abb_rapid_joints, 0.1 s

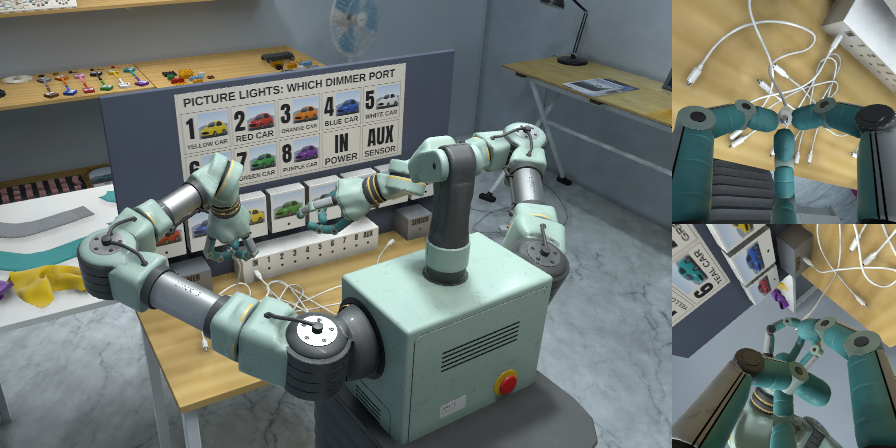R joints 110 43 -96 134 -147 59 118, 500 -24 267, 64 60 -48, -77 50 -40, 33, tips 0 28 103, 20 11 147, -20 11 147. L joints 101 38 -86 105 -121 97 8, 550 132 191, 32 -19 -93, 80 -47 37, 11, tips 0 15 133, 11 -7 132, -10 -6 131. Torso joints 280. Base. Camera -626 583 924, 76 -45 -47, -51 -86 0
T_ROB_R: MoveAbsJ [109.5,42.7,-96.3,134.1,-147.1,59.1,117.9], vmax, fine, tool0;
T_ROB_R: g_MoveTo 33.1;
T_ROB_R: Set_thumb [0.0,28.1,102.5];
T_ROB_R: Set_index [19.5,11.1,147.0];
T_ROB_R: Set_middle [-20.3,11.0,146.6];
T_ROB_L: MoveAbsJ [101.4,38.3,-86.0,105.1,-121.2,96.8,8.1], vmax, fine, tool0;
T_ROB_L: g_MoveTo 10.9;
T_ROB_L: Set_thumb [0.0,15.4,132.6];
T_ROB_L: Set_index [11.0,-7.5,132.4];
T_ROB_L: Set_middle [-10.1,-5.7,130.6];
Set_torso [280.0];
Set_base [0.0,0.0,0.0];

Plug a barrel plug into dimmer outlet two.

T_ROB_R: MoveAbsJ [109.8,41.2,-96.5,133.8,-148.3,59.5,119.7], vmax, fine, tool0;
T_ROB_R: g_MoveTo 33.5;
T_ROB_R: Set_index [19.4,11.1,147.0];
T_ROB_R: Set_middle [-20.2,11.0,146.6];
T_ROB_L: MoveAbsJ [100.1,39.4,-84.0,104.5,-118.3,92.7,0.1], vmax, fine, tool0;
T_ROB_L: g_MoveTo 8.0;
T_ROB_L: Set_thumb [0.0,13.4,131.3];
T_ROB_L: Set_index [9.4,-4.6,131.0];
T_ROB_L: Set_middle [-10.6,-5.7,130.7];
